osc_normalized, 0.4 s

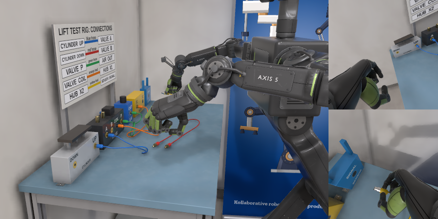R 431 -635 64, 46 22 -86, -21 -91 -34, 1, tips 17 35 106, 19 57 107, 6 45 63, -10 43 56, -22 42 51. L 436 343 202, 14 -21 -97, -99 0 -14, 12, tips 17 -28 106, 17 -66 108, 7 -44 74, -10 -40 66, -21 -39 60. Base. Camera 427 1065 487, 1 -96 -29, -100 -1 0

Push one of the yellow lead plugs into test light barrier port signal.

[0.310, -0.175, -0.125, 0.113, -0.018, -0.014, 1.00, 0.000, 0.000, 0.000, 0.000, 0.000, 0.000, 0.000, 0.000, 0.000, 0.000, 0.000, 0.000, 0.000, 0.000, 0.000, 0.005, -0.002, -0.001, 0.002, 0.003, 0.000, 0.76, 0.000, 0.000, 0.000, 0.000, 0.000, 0.000, 0.000, 0.000, 0.000, 0.000, 0.000, 0.000, 0.000, 0.000, 0.000, 0.000, 0.000, 0.000]
